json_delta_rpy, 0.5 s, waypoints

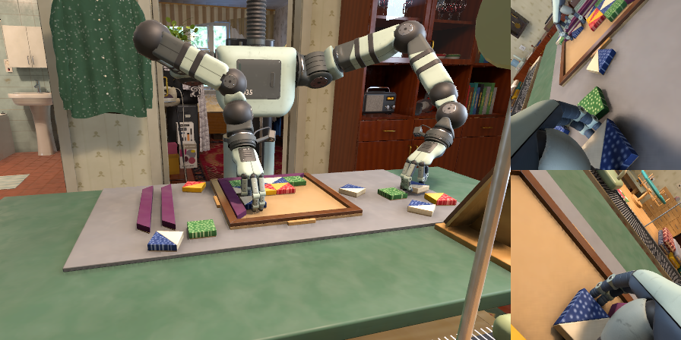R 543 -73 28, -4 0 -100, 99 12 -4, 60, tips 12 3 105, 20 75 106, 5 76 105, -9 34 53. L 487 357 27, 0 0 -100, -40 91 0, 45, tips 13 -9 105, 20 -67 105, 5 -67 105, -8 -34 51. Base. Camera 1229 -172 297, -95 14 -28, 14 99 1

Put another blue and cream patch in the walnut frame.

{"right": {"position": {"x": -20.8, "y": -1.6, "z": 8.8}, "rotation": {"roll": -1.0, "pitch": 9.8, "yaw": -0.2}, "thumb": {"thumb_x": 0.0, "thumb_y": 0.9, "thumb_z": 0.0}, "index": {"index_x": 0.0, "index_y": 0.6, "index_z": 0.0}, "middle": {"middle_x": 0.0, "middle_y": 0.4, "middle_z": 0.1}, "ring": {"ring_x": 0.0, "ring_y": -0.5, "ring_z": 2.4}}, "left": {"position": {"x": -1.5, "y": -39.2, "z": 23.1}, "rotation": {"roll": 0.0, "pitch": 0.3, "yaw": 10.1}, "grip": 0.38, "thumb": {"thumb_x": 1.0, "thumb_y": -17.9, "thumb_z": -2.9}, "index": {"index_x": -0.9, "index_y": 9.6, "index_z": -1.1}, "middle": {"middle_x": -0.1, "middle_y": 9.6, "middle_z": -2.0}, "ring": {"ring_x": 0.0, "ring_y": 0.0, "ring_z": -2.6}}}
